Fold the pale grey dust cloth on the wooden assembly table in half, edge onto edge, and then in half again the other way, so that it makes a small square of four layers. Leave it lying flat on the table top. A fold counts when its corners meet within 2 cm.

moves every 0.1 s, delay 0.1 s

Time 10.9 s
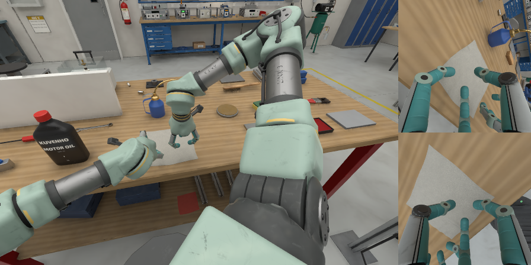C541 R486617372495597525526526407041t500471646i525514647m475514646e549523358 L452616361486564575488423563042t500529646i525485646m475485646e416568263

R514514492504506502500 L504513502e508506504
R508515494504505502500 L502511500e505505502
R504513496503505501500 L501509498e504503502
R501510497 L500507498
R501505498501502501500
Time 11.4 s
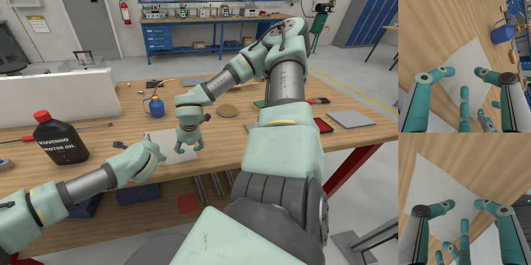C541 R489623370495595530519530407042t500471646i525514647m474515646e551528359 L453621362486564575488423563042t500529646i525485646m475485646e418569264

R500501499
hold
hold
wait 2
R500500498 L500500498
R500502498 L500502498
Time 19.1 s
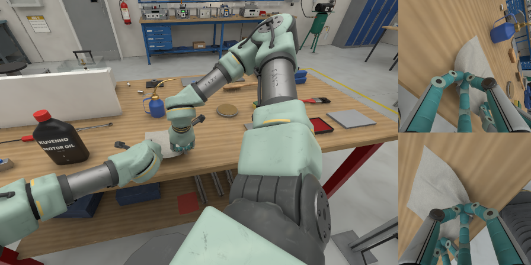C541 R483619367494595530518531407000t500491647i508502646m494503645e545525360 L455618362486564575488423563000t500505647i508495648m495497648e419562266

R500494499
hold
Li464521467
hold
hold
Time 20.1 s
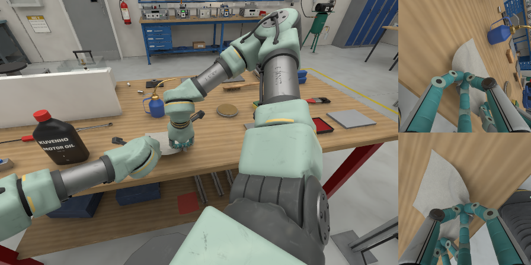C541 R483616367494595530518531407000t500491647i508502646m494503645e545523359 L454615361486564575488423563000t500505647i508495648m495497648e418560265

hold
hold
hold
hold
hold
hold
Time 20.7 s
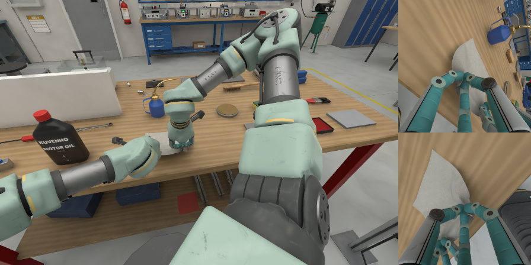C541 R483616367494595530518531407000t500491647i508502646m494503645e545523359 L454615361486564575488423563000t500504647i508495648m495497648e418560265

hold
hold
hold
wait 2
R499487497 L499487497
R499475496 L497475495
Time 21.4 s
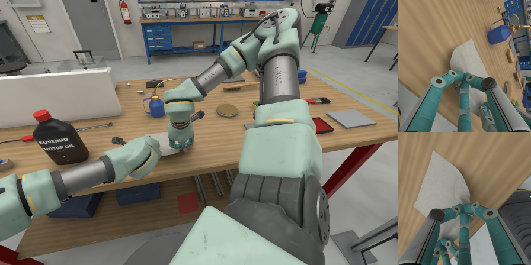C541 R483616367494595530518531407000t500491647i508502646m494503645e545523359 L454615361486564575488423563000t500504647i509494648m495496649e418560265

R497459494 L494459493
R496449492 L492449491
R494443490500501500500 L490443490i463522466
R492441488 L489441488500501500500e488460488
R488443485 L485443485e485461484
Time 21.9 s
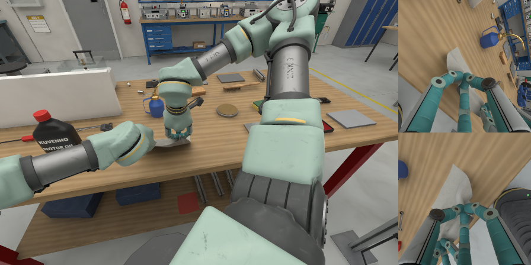C541 R481600365494595531517531407000t500491647i508502646m494503645e548515354 L452599359486564575488423563000t500504647i509494648m495496649e415550263

R482447481 L480447481e482462480
R476457477 L475456477
R473467475 L473466475
R475478476 L474477476
R479485480 L479484480
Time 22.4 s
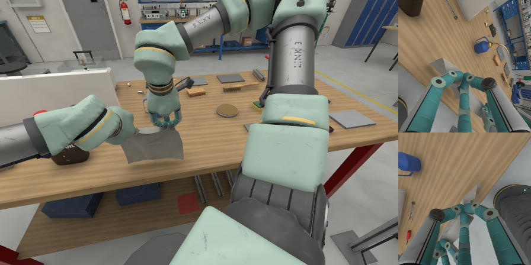C541 R473583358495595531517531406000t500491647i508502646m494503645e543503348 L443582352487564575489423563000t500504647i509494648m495496649e407536255

R487491487 L487490487
R494495493500501500500
R499497497
hold
hold
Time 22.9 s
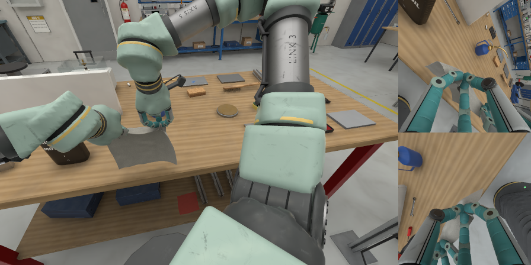C541 R469580355495595531516531406000t500491647i508502646m494503645e537499346 L439579349487564575489423563000t500504647i509494648m495496649e402533250

hold
hold
hold
hold
hold
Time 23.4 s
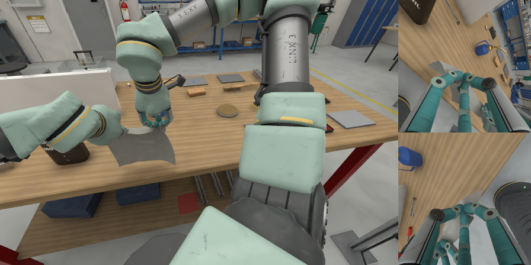C541 R469580354495595531516531406000t500491647i508502646m494503645e537498346 L439579348487564575489423563000t500504647i509494648m495496649e402533250

hold
hold
hold
hold
hold
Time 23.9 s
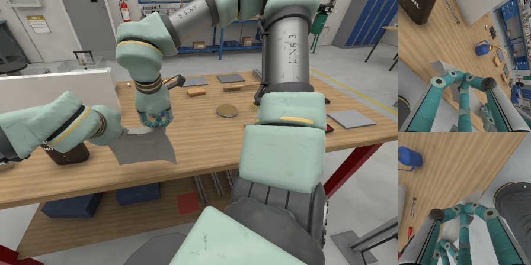C541 R469580354495595531516531406000t500491647i508502646m494503645e537498346 L439579348487564575489423563000t500504647i509494648m495496649e402533250

hold
hold
hold
hold
hold
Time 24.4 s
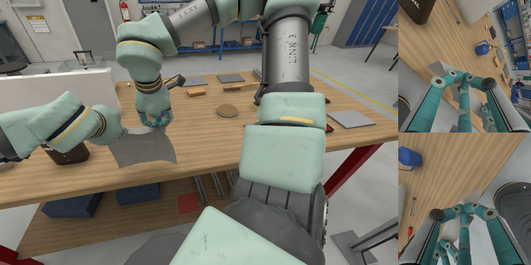C541 R469580354495595531516531406000t500491647i508502646m494503645e537498346 L439579348487564575489423563000t500504647i509494648m495496649e402533250

hold
hold
hold
hold
hold
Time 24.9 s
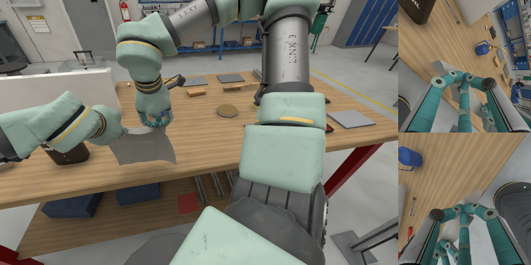C541 R469580354495595531516531406000t500491647i508502646m494503645e537498346 L439579348487564575489423563000t500504647i509494648m495496649e402533250

hold
hold
hold
hold
hold
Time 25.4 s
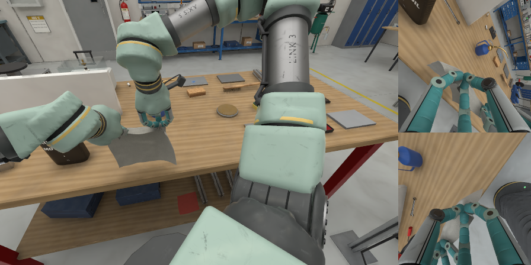C541 R469580354495595531516531406000t500491647i508502646m494503645e537498346 L439579348487564575489423563000t500504647i509494648m495496649e402533250

hold
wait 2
R499506502 L499506502
R498514506 L497514507
R496524514 L496524514
R495530521 L494530521
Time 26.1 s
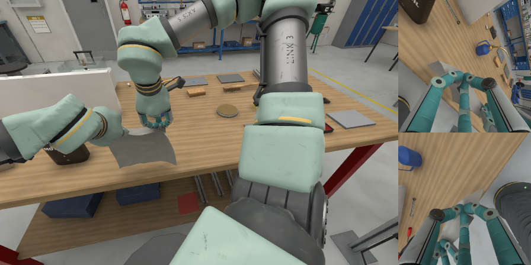C540 R468583356495595531516531406000t500491647i508502646m494503645e535500348 L438583351487564575489424563000t500504647i509494648m495496649e402536252

R494532526 L494532526
R494532529 L494532529
R494531530 L494531530
R494530531 L494530530
R494529531 L493530530
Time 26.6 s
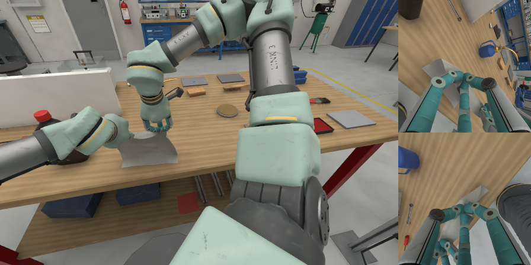C541 R466595366495595530516531406000t500491647i508502646m494503645e532506352 L436594361487565575489424564000t500504647i509494648m495496649e406546256

R494529531 L493529530
R494527530 L494527529
R495524527 L494523526
R496519522 L496519521
R497514516 L497514515
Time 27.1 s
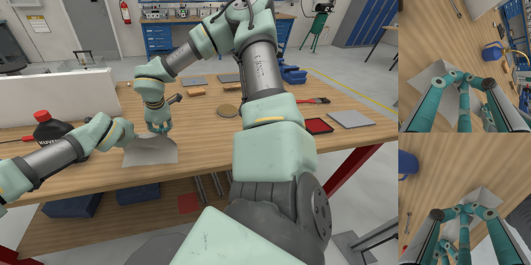C541 R463607380495595530516531406000t500491647i508502646m494503645e527515358 L434607374487565575489424564000t500504647i509494648m495496649e416558264

R499508509 L498508509
hold
R500500500
hold
hold
hold
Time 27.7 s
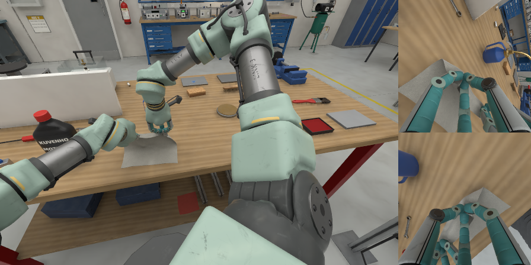C541 R463610382495595531516531406000t500491647i508502646m494503645e526517359 L433609377487564575489423563000t500504647i509494648m495496649e419561265

hold
R502501493 L502501492500501500500
R503504486 L503504486
R504508478 L504508478
R505510472500501500500 L504511474500501500500
R506513470 L504513471500502500500
R506515469500502500500 L505515471
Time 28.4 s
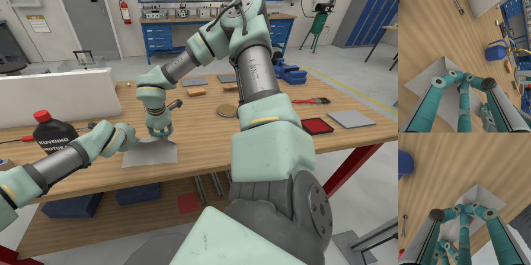C541 R463612378495595531516531406000t500491647i508502646m494503645e525517359 L434611372487564576489423563000t500504647i509494648m495496649e414562263

R506518471500502500500 L505518473500502500500e484509487
R505521474 L505521476500502500500e487512488
R505524478500502500500 L503525480e491514491
R504527483 L503527484500502500500
R503527487499502500500 L501527488
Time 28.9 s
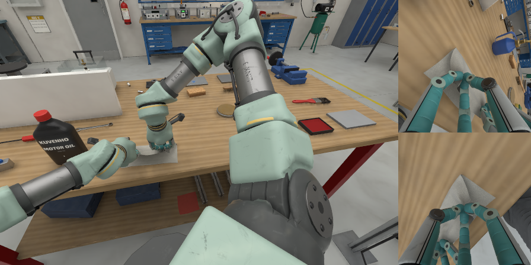C541 R465620367496595531514531406000t500491647i508502646m494503645e522520360 L435619362489564576491423564000t500504647i509494648m495496649e408565258

R502525490 L501525491
R501520492 L501520494500501500500
R501515494500501500500 L501516495
R501509496
hold
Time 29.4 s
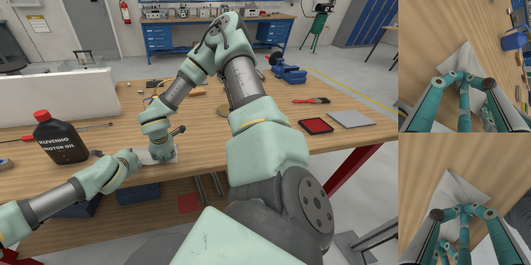C541 R466630364497595530512531406000t500491647i508502646m494503645e517526362 L436629359491564576492424564000t500504647i509494648m495496649e407573256

L500500498
hold
hold
R502500500500500500500t500525483i469485474m527485476 Lt500475482i467520471m533520469
R503500500t500508492i486495489m510495490 L498499499t500494493i485510487m514509486
R504500501t500487499i508507499m489507500 L497498499t500514500i508496497m489494497
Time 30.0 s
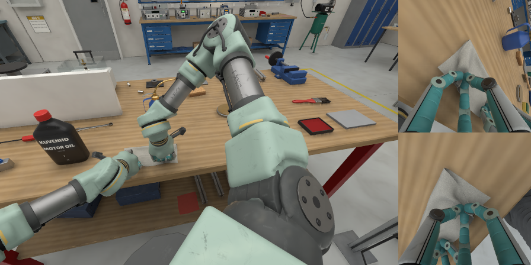C541 R466630364496595531511531406001t500491647i509502646m494503645e517526362 L436630359491564576492423564000t500505647i509494648m494497648e407573256

R505500502t500480500i517512500m481512501 L496497500t500524501i517491499m480488499
R504498502t500477502i519514502m479513503 L496496500t500524501i520489500m478486500
R504498501t500487501i519512503m482512503 L497496500t500514500m486491501
R504499501t500497500i515510502m485510502 L497497499t500504499i510493501m491494501
R504500501i512509502m488508502 L497498499i507494502m493495502
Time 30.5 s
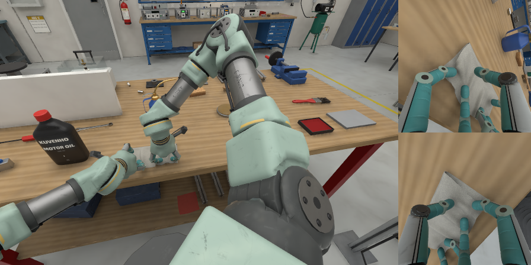C540 R467630365496595531511531406041t500469647i524513645m476514645e519526363 L434629360491564576492423564042t500530647i526486645m476487645e406572256

R504500502t500502500i511508502m489507502 L497498500
R504501501i511507503m490506503 L496499500m495496501
R505501501 L496499500m496496501
R505501501i509504503m493505503 L496499500i503497502m497496501
R505501501i509504504m494504503 L496498500m499497501
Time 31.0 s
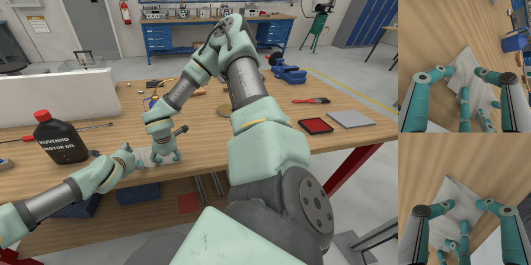C540 R468629366496595531511531406046t500471647i527517645m472516646e520526363 L433628360491564576492423564046t500530646i527484646m472485646e406572256

R505501502i508503504 L496498501
R505501502m497503503 Li502498501m501498501
Ri508502503m498502502 L497499501i502499501
R504501501m499501502 Li501500500m503499500
Ri507501502m500500501
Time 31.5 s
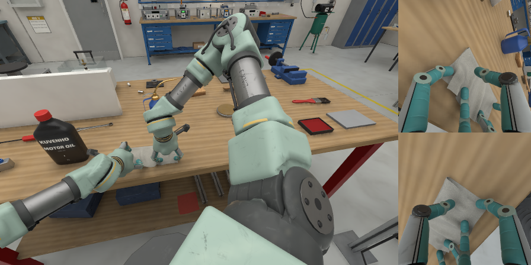C540 R469629366496595530511531406048t500471647i527517647m470518648e522526363 L432628361491564576492424564047t500530646i528483647m471484647e406572256

Ri507500502m501500501 Li500501501m503500500
R503502500m502500500 L500499499i500501501m503500500
Ri506500501m502500500 Lm503500500
Ri505500501m502500500 Li499500500
Ri504501501m502500500 Li499500499
Ri503501501m503500500
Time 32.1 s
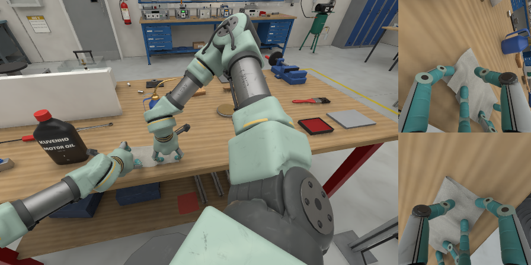C540 R470629366496595530511531406046t500471647i528515648m472516648e523526363 L432628361491564576492424564044t500530646i527485648m475485647e406572256

Rm503500499
Ri502502501 Lm501500499
Ri501502500
Ri501502500 Li499500500
Ri501502500 Lm499500500
Ri500502501
R501496499500500500500i500502501 L501491498
R501491499499500500500 L501480498
R500483499497500500500i500502501 L500466495
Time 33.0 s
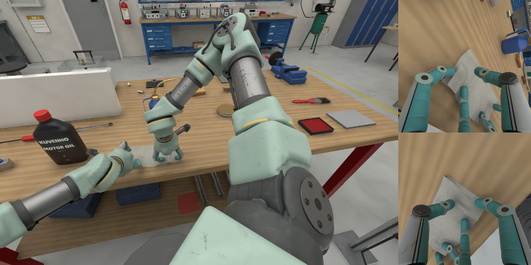C541 R470629366497595531512531406043t500471647i527515647m475515647e522526362 L432627361491564576492423564043t500530646i525485647m475485646e406571255

R500475500496500500500i499501500m499499500 L500455489
R499471502495500499500i498499499 L500451478
R497471505495500499500 L500454467e478463482
R494479511495500499500 L499460457
R491489517495500499500 L498465452
